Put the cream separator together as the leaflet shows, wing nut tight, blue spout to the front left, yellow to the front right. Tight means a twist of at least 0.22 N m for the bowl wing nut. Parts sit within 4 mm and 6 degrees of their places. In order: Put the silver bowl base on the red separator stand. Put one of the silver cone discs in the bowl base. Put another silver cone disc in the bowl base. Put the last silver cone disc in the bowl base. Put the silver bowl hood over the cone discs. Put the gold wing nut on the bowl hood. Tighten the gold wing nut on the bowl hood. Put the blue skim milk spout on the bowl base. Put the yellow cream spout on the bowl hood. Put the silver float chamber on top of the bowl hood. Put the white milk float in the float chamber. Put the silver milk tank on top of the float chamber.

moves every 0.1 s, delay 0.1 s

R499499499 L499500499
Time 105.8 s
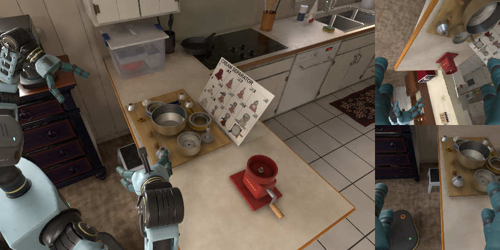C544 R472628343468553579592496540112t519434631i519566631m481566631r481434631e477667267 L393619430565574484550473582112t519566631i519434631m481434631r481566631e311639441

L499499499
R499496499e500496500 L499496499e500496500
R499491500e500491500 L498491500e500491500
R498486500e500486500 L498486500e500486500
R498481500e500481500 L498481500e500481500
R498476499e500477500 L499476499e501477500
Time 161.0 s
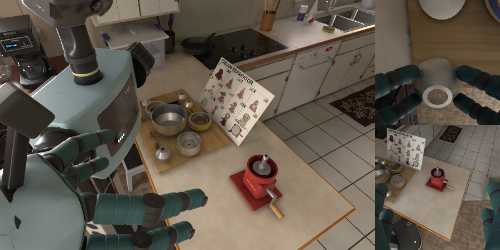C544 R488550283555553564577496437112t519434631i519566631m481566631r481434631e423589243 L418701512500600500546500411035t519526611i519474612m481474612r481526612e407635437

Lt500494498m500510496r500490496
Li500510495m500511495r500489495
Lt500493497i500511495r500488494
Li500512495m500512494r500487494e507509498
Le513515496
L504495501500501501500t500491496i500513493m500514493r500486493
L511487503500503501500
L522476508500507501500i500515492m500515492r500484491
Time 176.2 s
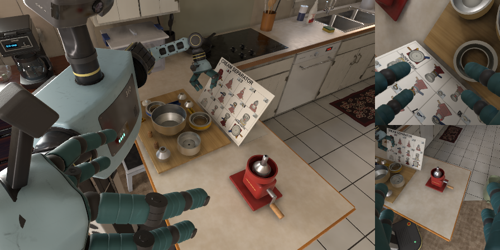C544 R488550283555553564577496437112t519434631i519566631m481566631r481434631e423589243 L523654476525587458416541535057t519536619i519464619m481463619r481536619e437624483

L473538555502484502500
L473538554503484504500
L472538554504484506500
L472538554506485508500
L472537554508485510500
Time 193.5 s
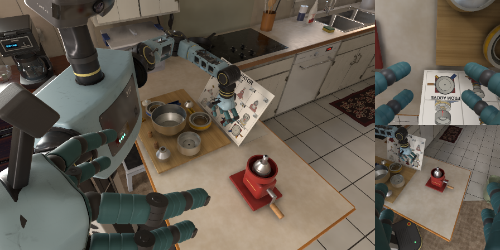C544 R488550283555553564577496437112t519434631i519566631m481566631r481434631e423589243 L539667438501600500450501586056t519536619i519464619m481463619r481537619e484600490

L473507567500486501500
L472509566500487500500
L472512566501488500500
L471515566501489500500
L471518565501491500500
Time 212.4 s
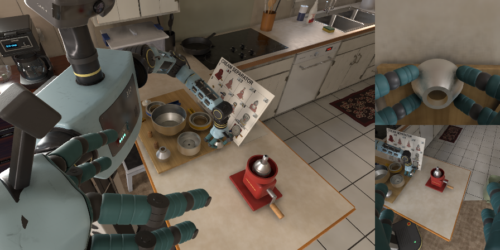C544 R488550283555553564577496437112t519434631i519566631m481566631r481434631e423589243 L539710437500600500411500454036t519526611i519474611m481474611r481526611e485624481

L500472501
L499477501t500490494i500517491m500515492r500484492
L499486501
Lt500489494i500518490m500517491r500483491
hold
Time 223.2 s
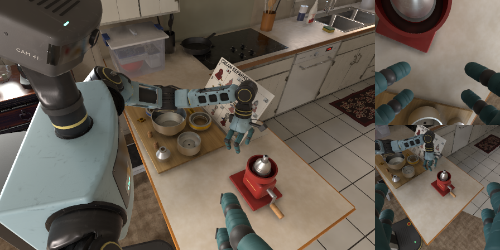C544 R525550268524553582597496475112t519434631i519566631m481566631r481434631e483589205 L547664393498596473435478427057t519536619i519464619m481463619r481536619e479632424

L446519540490508492500e435528511
L448514540495507492500e439519509
L454510537498505493500e447511507
L463506529501504495500e459506505
L474503520501503497500
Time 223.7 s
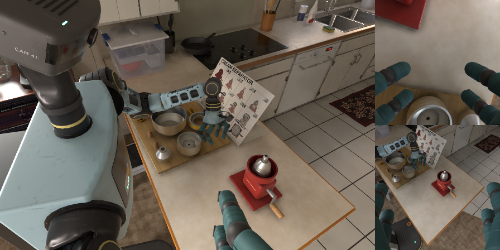C544 R525550268524553582597496475112t519434631i519566631m481566631r481434631e483589205 L527671408506592461426479436057t519536619i519464619m481463619r481536619e453643429

hold
L494500505501501500500
hold
hold
hold
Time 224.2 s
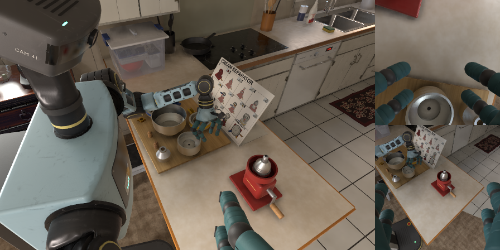C544 R525550268524553582597496475112t519434631i519566631m481566631r481434631e482589205 L522671412507592463424481438057t519536619i519464619m481463619r481536619e445644430

L488502501499498498500e483497504
L476504503498495494500e462495507
L459507505497491490500
L445508506496488487500
L435510508495486485500
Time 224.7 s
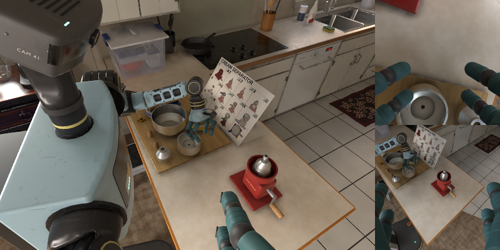C544 R525550268524553582597496475112t519434631i519566631m481566631r481434631e483589205 L514673413517591461427485433057t519536619i519464619m481463619r481536619e435643432

L431511509495484484500e403497439
L429512510496483484500e412494419
L430513510496483484500e425486409
L434517510497483485500e442479410
L442521509497484486500e463481415
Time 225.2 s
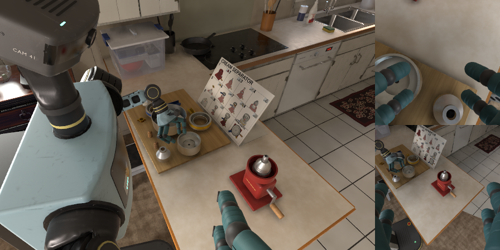C544 R525550268524553582597496475112t519434631i519566631m481566631r481434631e482589205 L485678416549579462443496418057t519536619i519464619m481463619r481536619e392639399

L458524507498487489500e483488433
L475524504498490491500
L489518502
L497510501499497498500
hold
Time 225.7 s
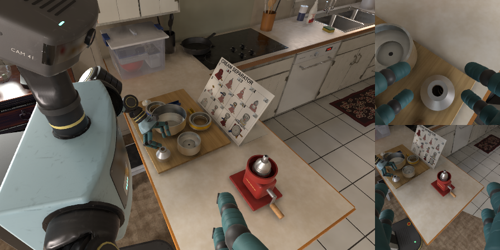C544 R525550268524553582597496475112t519434631i519566631m481566631r481434631e483589205 L474685418563571468454500411057t519536619i519464619m481463619r481536619e388636381

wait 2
L499500500
hold
Lt500502501i500498501m500499501r500502501
Lt500509507i500491507m500492507r500509507
Lt500519511i500481511m500481511r500519511
Lt500522510i500477510m500476510r500523510
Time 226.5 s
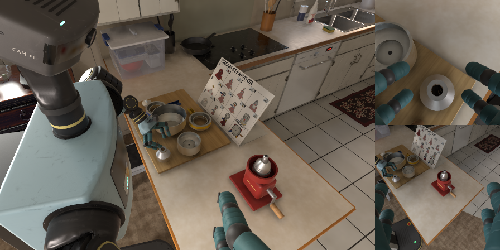C544 R525550268524553582597496475112t519434631i519566631m481566631r481434631e483589205 L474685418563571468455500411062t519540621i519461621m481461621r481539621e388637380

Lt500517505i500480506m500479506r500520506
Lt500509502i500487502m500487502r500513502
Lt500506500
hold
hold
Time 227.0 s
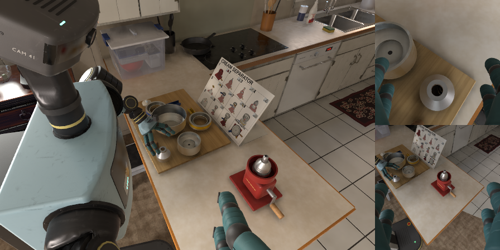C544 R525550268524553582597496475112t519434631i519566631m481566631r481434631e483589205 L474685418563571468455500411112t519565631i519434631m481434631r481566631e388637380

L500507501t500488500i500513500m500512500r500488500
L500515501t500488500
L501524500t500489500i500512500m500511500r500489500
L501530500t500501500i500501500m500500499r500499500
L500532500t500492501i500513502m500512502r500488502
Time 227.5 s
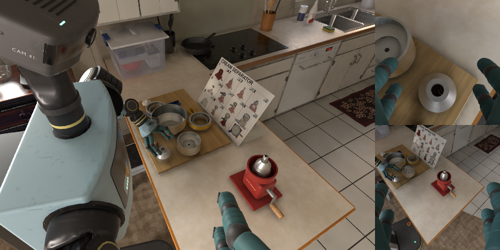C544 R525550268524553582597496475112t519434631i519566631m481566631r481434631e483589205 L474691418563571468455500411091t519554631i519447631m481446632r481554631e389638381

L500531499t500496500i500503500m500504500r500496500
L500527500t500497499r500498499
L499521500500500500500t500498500i500503500m500503500r500497500
L499513501t500486500i500523499m500522499r500478499
Lt500495500i500507500m500506500r500493500
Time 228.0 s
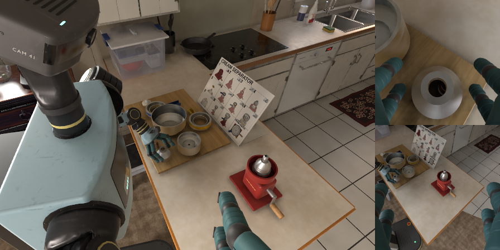C544 R525550268524553582597496475112t519434631i519566631m481566631r481434631e483589205 L475702418563571468455500411081t519549632i519453632m481452632r481548632e392641381

Lt500504499i500494499m500495499r500505499
Li500486499m500489498r500511498
Lm500491499r500509499
L500500500m500496500r500504500
Lm500516501r500484501
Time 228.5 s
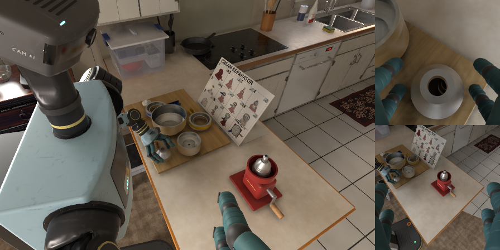C544 R525550268524553582597496475112t519434631i519566631m481566631r481434631e483589205 L474703418563571468455500411083t519550631i519451631m481450631r481550631e392641381

Lm500516501r500484501
Lm500516500r500484500
Lm500516499r500484499
hold
hold
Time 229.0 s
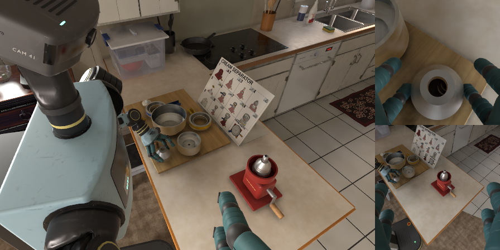C544 R525550268524553582597496475112t519434631i519566631m481566631r481434631e483589205 L475703418563571468455500411084t519550631i519450631m481461632r481539632e392641381

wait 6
L500501501
hold
hold
L500494501
L500487501
L500477501
L500471501
L500471501
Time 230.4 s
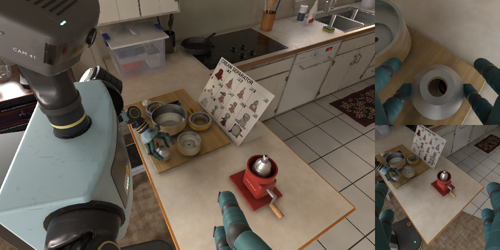C544 R525550268524553582597496475112t519434631i519566631m481566631r481434631e483589205 L475698418563571468455500411084t519550631i519450631m481461632r481539632e391640381

L500476500
L500485501
hold
hold
hold
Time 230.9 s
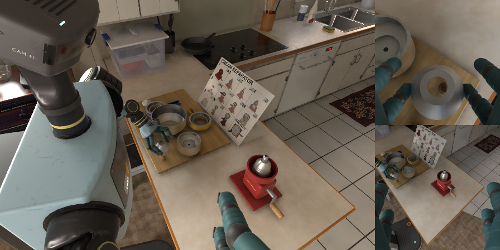C544 R525550268524553582597496475112t519434631i519566631m481566631r481434631e483589205 L475691418563571468455500411084t519550631i519450631m481461632r481539632e389638381

hold
L507494497
L515486494
L528476490500501500500
L537468487500502500500
L546463490
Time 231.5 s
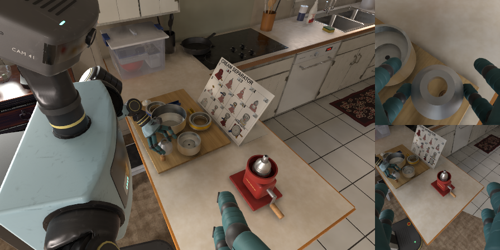C544 R525550268524553582597496474112t519434631i519566631m481566631r481434631e483589205 L481685415563571468454500411084t519550631i519450631m481461632r481539632e391640383

L551461493500502499500e527524531
L554461496500502499500e536527538
L555462496500502499500e543526541
L555463492500502499500e547522541
L554463485500502499500e551518538
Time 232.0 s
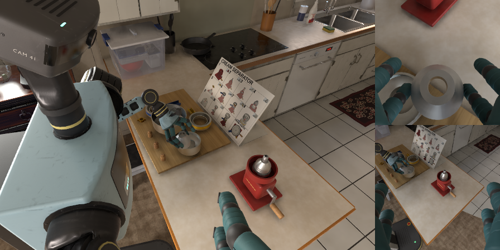C544 R525550268524553582597496474112t519434631i519566631m481566631r481434631e482589205 L500671412562571466452500412084t519550631i519450631m481461632r481539632e401648395

L552464477500502499500e553514533
L549465471500502499500e555511527
L547467466500503499500
L547469464
L551473467499503499500
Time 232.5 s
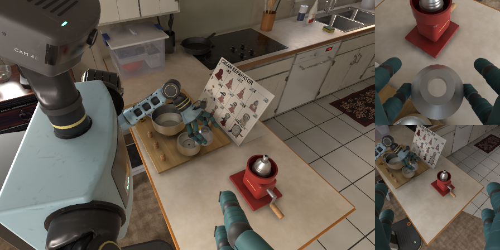C544 R525550268524553581597496474112t519434631i519566631m481566631r481434631e482589205 L522657403560571464449500414084t519550631i519450631m481461632r481539632e423654409

L555478471
L559484475499503499500
L561490476
L562494476500503499500
L562497475
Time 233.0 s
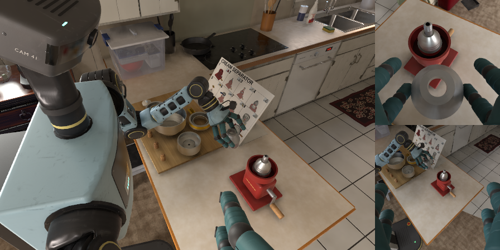C544 R525550268524553581597496474112t519434631i519566631m481566631r481434631e482589205 L546649391559571462446500416084t519550631i519450631m481461632r481539632e451654413

L560498475500502499500
L557500476500502499500
L545503481500502499500
L532506487
L517506493
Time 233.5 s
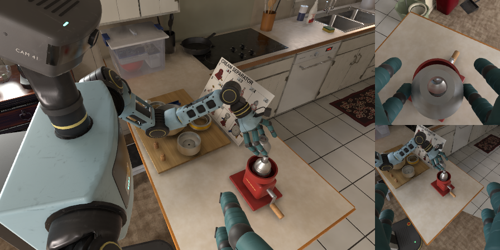C544 R525550268524553581597496474112t519434631i519566631m481566631r481434631e483589205 L571648381557571460443499418084t519550631i519450631m481461632r481539632e472647408

hold
hold
hold
hold
hold
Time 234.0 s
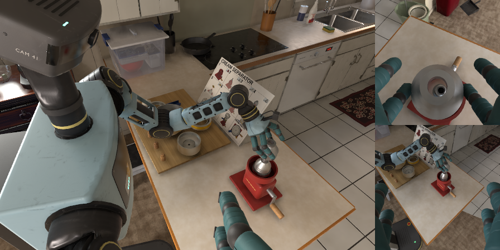C544 R525550268524553582597496475112t519434631i519566631m481566631r481434631e483589205 L575650379558571460443500418084t519550631i519450631m481461632r481539632e475646406

hold
hold
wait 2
L497506498
L497514496
L497523496
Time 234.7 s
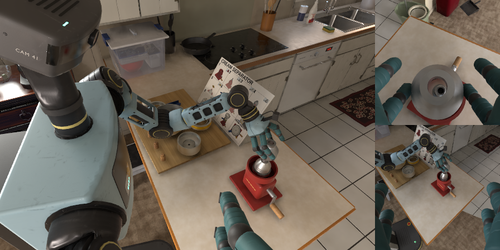C544 R525550268524553582597496475112t519434631i519566631m481566631r481434631e483589205 L575651379558571460443500418084t519550631i519450631m481461632r481539632e475646406

L497528498
L498531500
L498532501
L498529501
L498524501
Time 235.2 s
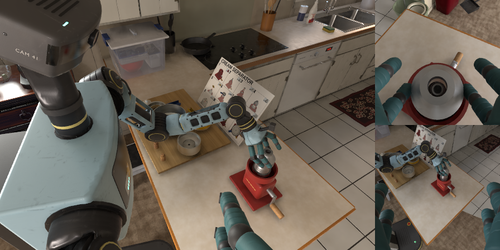C544 R525550268524553582597496475112t519434631i519566631m481566631r481434631e483589205 L575662378558571460443500418084t519550631i519450631m481461632r481539632e471649405

L498519501
L498516501
hold
L499505501
L499501501
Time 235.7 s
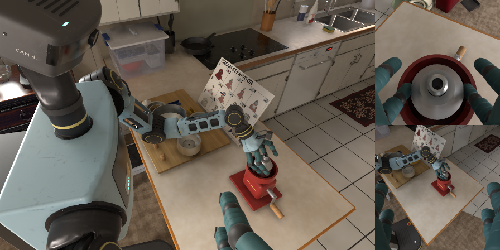C544 R525550268524553582597496475112t519434631i519566631m481566631r481434631e483589205 L575670378558571460443500418084t519550631i519450631m481461632r481539632e468651404

hold
hold
Lm500491500r500509500
Lm500485499r500515499
Lm500484498r500516498
Lm500486498r500514498
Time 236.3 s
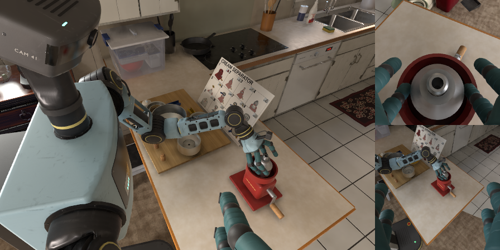C544 R525550268524553582597496475112t519434631i519566631m481566631r481434631e482589205 L575671378558571460443500418084t519550631i519450631m481452632r481548632e469651404

Lm500497499r500504499
Lm500502500r500498500
hold
Lm500503500
hold
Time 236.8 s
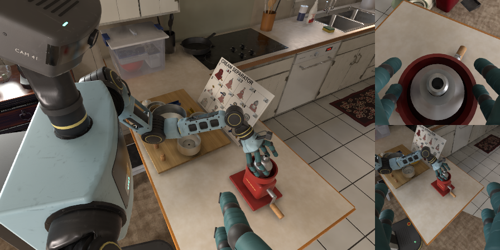C544 R525550268524553582597496475112t519434631i519566631m481566631r481434631e483589205 L575671378558571460443500418084t519550631i519450631m481447631r481553631e468651404

hold
L499489501
L498476501
L498458501
L494448504500499500500
L481452514500496500500
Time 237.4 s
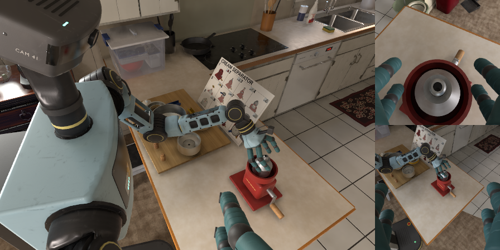C544 R525550268524553582597496475112t519434631i519566631m481566631r481434631e483589205 L574660378558571460443500418084t519550631i519450631m481448631r481552631e471649405

L465463526499492500500
L452479536499489499500
L445490541499487499500
L442497544500487499500
L441500544500487500500
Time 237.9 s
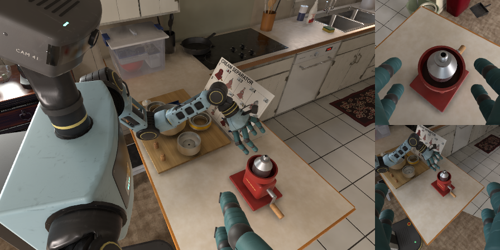C544 R525550268524553582597496475112t519434631i519566631m481566631r481434631e483589205 L557650392565569469456500410084t519550631i519450631m481448631r481552631e457653411

L442501544500487500500
L443501544500486500500
L445501547500486500500
L449501550500486500500
L454501555500486500500
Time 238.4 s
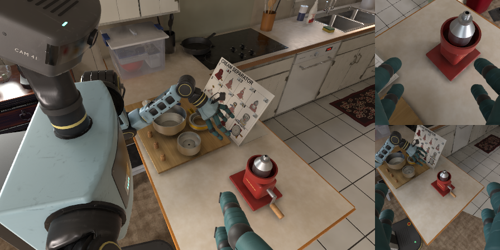C544 R525550268524553582597496475112t519434631i519566631m481566631r481434631e483589205 L536650409570568480473500404084t519550631i519450631m481448631r481552631e437655412

L459501559501486500500
L459501560501487500500e471497491
L457501558501487500500
L452501555500487500500
L447502551500487500500
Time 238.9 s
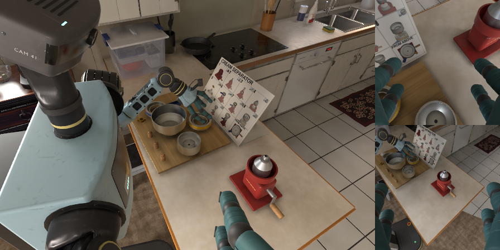C544 R525550268524553582597496475112t519434631i519566631m481566631r481434631e482589205 L519650433573568494491500400084t519550631i519450631m481448631r481552631e422654409

L443503546500488500500
L440505542501487500500
L437507537501487500500
L435509532501486500500
L433513525500485500500
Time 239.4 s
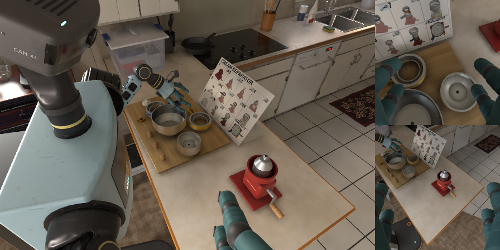C544 R525550268524553582597496475112t519434631i519566631m481566631r481434631e483589205 L496651451574567507509500400084t519550631i519450631m481448631r481552631e410652400

L432517521500484500500
L434522522500484500500
L438525525501484500500
L442529531501484499500
L445532536501485500500
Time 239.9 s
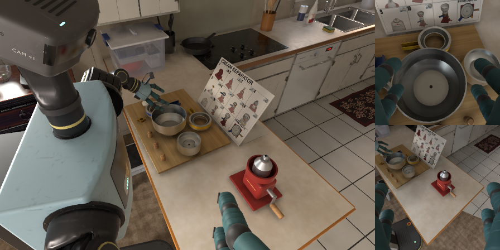C544 R525550268524553582597496475112t519434631i519566631m481566631r481434631e482589205 L469659461572566523530500405084t519550631i519450631m481448631r481552631e402649384

L447535538500485500500
L449537538500485500500
L450539538501485500500
L452542536501485500500
L459547531501484500500
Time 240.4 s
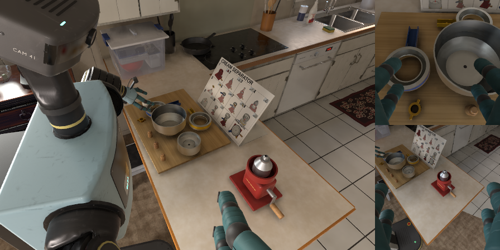C544 R525550268524553582597496475112t519434631i519566631m481566631r481434631e483589205 L446675478566565538550500414084t519550631i519450631m481448631r481552631e402649382

L468551523501485500500
L480548514501487500500
L489540507500490501500
L495526502
hold
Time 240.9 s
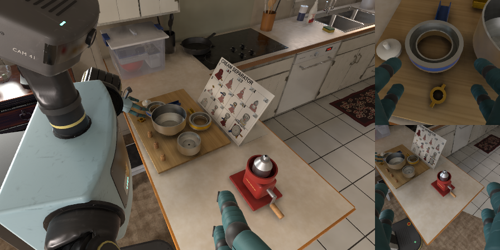C544 R525550268524553582597496475112t519434631i519566631m481566631r481434631e482589205 L438691484560564548563500422084t519550631i519450631m481448631r481552631e406651382

hold
L499502500500499500500
hold
hold
L500507501t500487500i500512500m500512500r500488500
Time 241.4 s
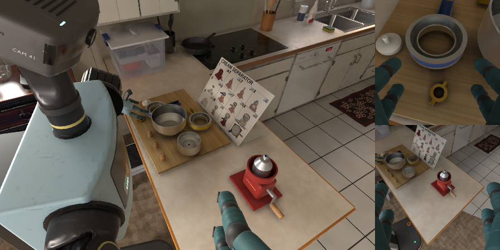C544 R525550268524553582597496475112t519434631i519566631m481566631r481434631e482589205 L438694484559564549565500424084t519550631i519450631m481448631r481552631e407652381

L501514501m500513500
L502522501t500488500i500512500m500512500r500488500
L502525501t500494500i500511500m500512500r500488500
L502524500t500495500i500505500m500505500r500490500
L501520500t500495500i500505500m500505500r500495500
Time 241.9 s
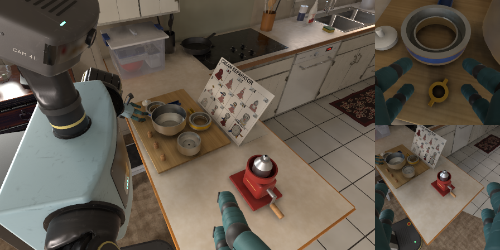C544 R525550268524553582597496475112t519434631i519566631m481566631r481434631e482589205 L438701484559564549564500424055t519536631i519465631m481463631r481537631e409653382

L500513500t500499500i500501500m500501500r500499500
Lt500493499i500513498m500513498r500489498
Lt500498500i500502500m500504500r500497500
Lt500491499i500512498m500512498r500487498
Lt500501501i500497501m500497501r500503501
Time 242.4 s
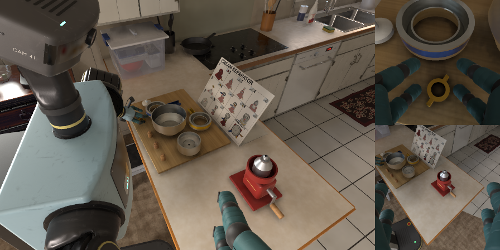C544 R525550268524553582597496475112t519434631i519566631m481566631r481434631e482589205 L438705484559564549565500424042t519530631i519472631m481472630r481528631e410654383

hold
Li500494501r500506501
Lt500502500
L500500500m500499500
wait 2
Lm500509501r500491501
